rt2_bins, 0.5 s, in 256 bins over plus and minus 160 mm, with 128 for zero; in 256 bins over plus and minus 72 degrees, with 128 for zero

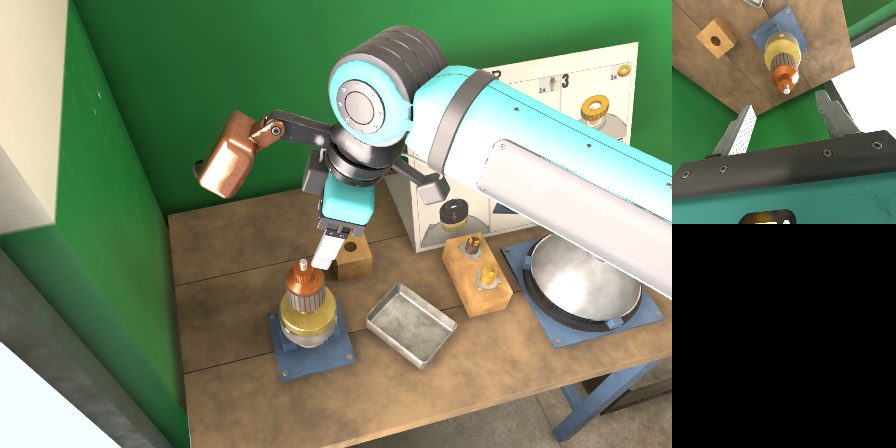R 676 180 294, 19 19 -96, -73 69 0, 74. Camera 368 414 813, 47 -38 -80, -64 -77 -1

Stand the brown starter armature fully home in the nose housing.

0 128 128 128 128 128 128 84
